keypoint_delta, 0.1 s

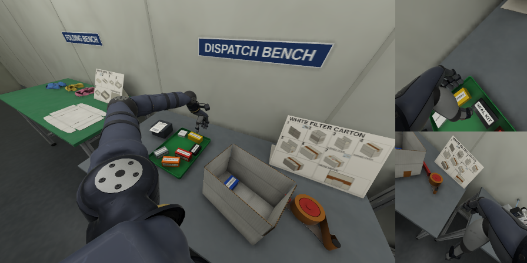R 488 286 -213, 0 100 0, 39 0 92, 96, tips 15 -12 123, 21 105 124, 4 107 125, -12 106 121, -28 104 102. L 25 500 638, -7 97 -23, -66 -22 -72, 59, tips 15 -10 124, 21 -83 126, 4 -83 125, -13 -84 122, -28 -86 109. Base. Head 53 39. Camera 1414, 0 63 77, 100 0 0

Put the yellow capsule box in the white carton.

R500501500500499499500499499t500500500i500500500m500500500r500500500l500500500 L475532536512502500497499501t500500500i500500500m500500500r500500500l500500500 B500500500 E500500
